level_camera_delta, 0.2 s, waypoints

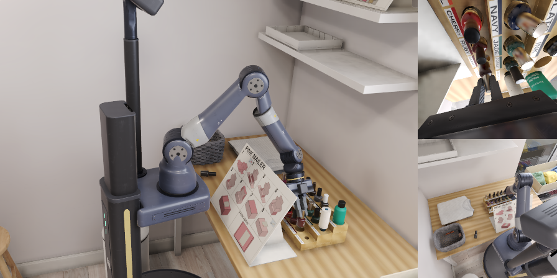R 395 926 1299, 21 85 -48, 92 0 40, 15. Base. Camera 1034, 2 44 90, 100 -4 0

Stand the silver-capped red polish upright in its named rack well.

R499504500500500500496 B500500500
